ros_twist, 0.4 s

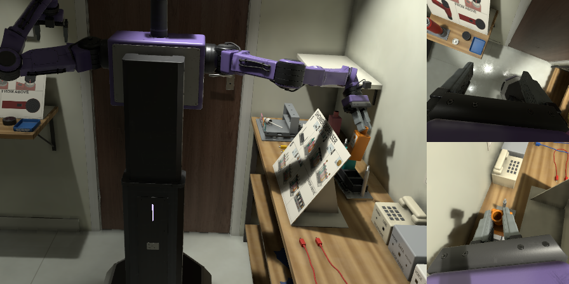R -73 -761 247, -66 -24 -71, -44 89 11, 22. L 257 449 450, 41 14 -90, 19 -98 -6, 94. Base. Camera -1540 -154 828, 91 -4 -41, -2 -100 5

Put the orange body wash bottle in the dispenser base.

right_twist: {linear: {x: -0.051, y: -0.017, z: -0.124}, angular: {x: -0.30, y: 0.15, z: -0.03}}
right_gripper: {position: 0.000}
left_twist: {linear: {x: 0.000, y: 0.000, z: 0.000}, angular: {x: 0.00, y: 0.00, z: 0.00}}
left_gripper: {position: 0.094}
cmd_vel: {linear: {x: 0.000, y: 0.000}, angular: {z: 0.000}}
